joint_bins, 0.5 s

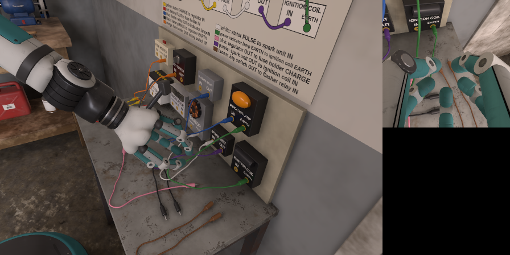R joints 47 5 124 88 4 39, 486 -430 195, 58 -52 -63, -81 -30 -50, 30, tips 0 -24 146, 22 -7 147, 13 19 146, -14 18 146, -22 -7 146. Torso joints 563. Base. Camera 216 -711 553, 59 55 -59, 71 -70 5

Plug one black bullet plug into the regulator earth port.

100 137 133 180 54 135 68 128 125 128 131 127 128 130 131 128 126 131 128 125 128 128 128 128 128 128
